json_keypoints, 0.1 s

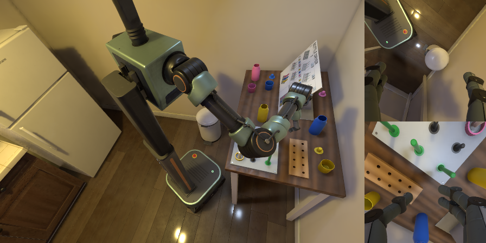R 401 -488 167, 1 0 -100, 39 92 0, 42, tips 0 -30 145, 12 30 146, -12 30 146. L 346 257 123, 0 0 -100, 50 87 0, 126, tips 0 75 145, 12 -74 147, -12 -74 147. Base. Camera -219 -645 994, 28 57 -77, 72 -66 -23
{"right": {"points": [400.5, -488.4, 286.6, 389.2, -517.0, 166.6, 413.4, -459.7, 166.7], "thumb": [0.0, -29.7, 145.3], "index": [11.5, 29.6, 146.5], "middle": [-11.5, 29.6, 146.5]}, "left": {"points": [346.6, 257.7, 242.5, 382.6, 320.7, 122.2, 309.9, 194.0, 122.9], "thumb": [0.0, 75.1, 145.5], "index": [11.5, -74.0, 146.6], "middle": [-11.5, -74.1, 146.5]}, "base": [0.0, 0.0, 0.000]}

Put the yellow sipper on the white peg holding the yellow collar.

{"right": {"points": [419.1, -525.7, 295.9, 411.1, -556.3, 176.0, 427.3, -495.4, 175.9], "thumb": [0.0, -31.0, 145.4], "index": [11.5, 29.4, 146.5], "middle": [-11.5, 29.4, 146.5]}, "left": {"points": [346.4, 257.9, 242.6, 382.4, 320.8, 122.2, 309.6, 194.1, 122.9]}, "base": [0.1, 0.0, 0.000]}
